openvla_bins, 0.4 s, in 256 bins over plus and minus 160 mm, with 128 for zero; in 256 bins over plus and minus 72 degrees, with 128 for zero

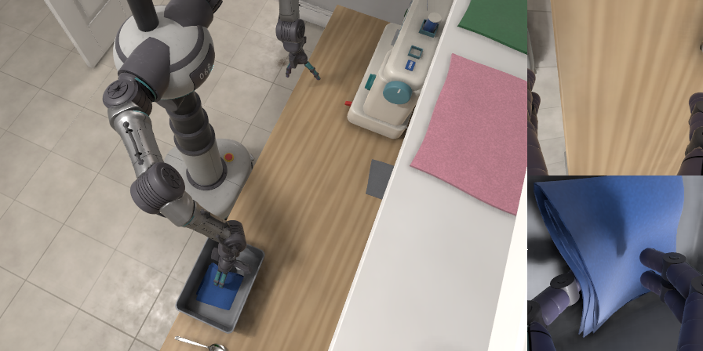R -108 274 1001, -19 74 65, -34 57 -75, 29, tips 0 -20 96, 8 19 97, -8 20 97. L 119 -307 1140, 28 47 84, 87 25 -43, 83, tips 0 50 96, 8 -50 97, -8 -49 97. Camera 1845, 0 -37 -93

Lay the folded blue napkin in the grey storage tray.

130 124 127 129 129 128 112 128 126 128 128 130 128 128 130 128 128 128 128 128 128 128 255 128 128 128 128 128 128 128 128 128
